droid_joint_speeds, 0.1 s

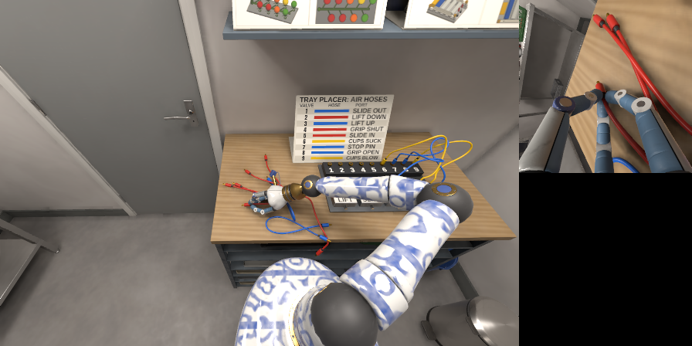R joints 57 78 65 123 -40 19 116, 454 172 22, 10 78 -61, -8 -61 -79, 5, tips 0 -13 148, 8 4 147, -10 1 147. Torso joints 594. Base. Head 0 50. Camera 17 151 734, 64 0 -77, 0 -100 0

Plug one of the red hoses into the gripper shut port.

[-0.29, -1.00, 0.23, 0.00, 0.34, 0.48, 0.46, 1.00, 0.000, 0.000, 0.000, 0.000, 0.000, 0.000, 0.000, 0.000, 0.000, -0.002, 0.000, 0.000, 0.00, 0.00, 0.00]
